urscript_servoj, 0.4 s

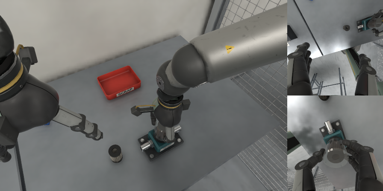R joints 120 -20 -124 87 -46 30 -165, 440 160 107, 0 0 -100, 100 9 0, 52, tips 0 -34 144, 23 27 147, 0 36 146, -23 28 147. L joints 13 134 3 131 -69 43 -134, 337 398 322, 0 0 -100, 0 -100 0, 126, tips 0 76 145, 23 -74 147, 0 -74 147, -23 -74 147. Torso joints 755. Base. Camera 188 258 625, 59 -8 -80, -12 -99 1
servoj([2.0883, -0.3560, -2.1623, 1.5136, -0.8015, 0.5179, -2.8713]) # right
rq_move(149) # right
set_thumb([0.000, -0.034, 0.144]) # right
set_index([0.023, 0.027, 0.147]) # right
set_middle([0.000, 0.036, 0.146]) # right
set_ring([-0.023, 0.028, 0.147]) # right
servoj([0.2211, 2.3421, 0.0593, 2.2949, -1.2130, 0.7492, -2.3412]) # left
rq_move(0) # left
set_thumb([0.000, 0.076, 0.145]) # left
set_index([0.023, -0.074, 0.147]) # left
set_middle([0.000, -0.074, 0.147]) # left
set_ring([-0.023, -0.074, 0.147]) # left
set_torso([0.755])
set_base([0.000, 0.000, 0.0000])

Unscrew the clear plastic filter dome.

servoj([2.0923, -0.3547, -2.1583, 1.5093, -0.8034, 0.5265, -2.8711]) # right
rq_move(136) # right
set_thumb([0.000, -0.039, 0.144]) # right
set_index([0.023, 0.030, 0.147]) # right
set_middle([0.000, 0.039, 0.147]) # right
set_ring([-0.023, 0.032, 0.147]) # right
servoj([0.2188, 2.3415, 0.0589, 2.2939, -1.2123, 0.7478, -2.3416]) # left
set_base([0.000, 0.000, 0.0001])
